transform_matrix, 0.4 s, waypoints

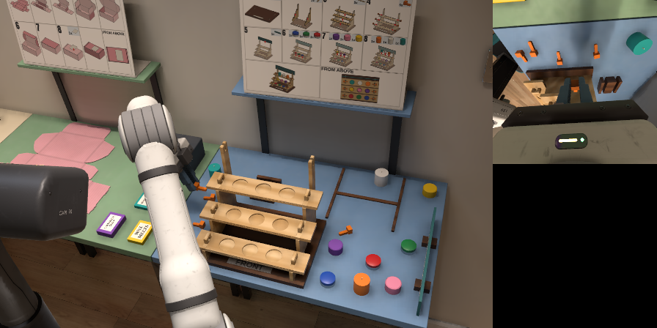R 631 63 123, -14 -35 -93, 93 -37 0, 15. Base. Camera -417 -141 1090, 75 4 -66, -4 -99 -11
matrix: 0.347 0.928 -0.137 0.631 0.860 -0.373 -0.348 0.063 -0.374 0.002 -0.927 0.123; gripper: 0.015
base: 0.000 0.000 0.000

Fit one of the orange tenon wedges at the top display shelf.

matrix: 0.364 0.920 -0.144 0.618 0.853 -0.392 -0.344 0.035 -0.373 0.003 -0.928 0.183; gripper: 0.000
